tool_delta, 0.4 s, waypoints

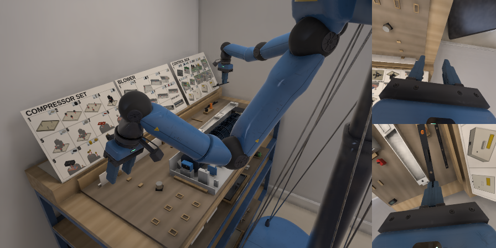R 257 480 1553, 0 100 0, -65 0 76, 3. L -195 415 509, -34 94 11, -55 -10 -83, 45. Base. Camera 666, -1 46 89, 100 2 0

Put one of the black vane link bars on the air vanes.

R500500488500500500497 L495501488 B500500500
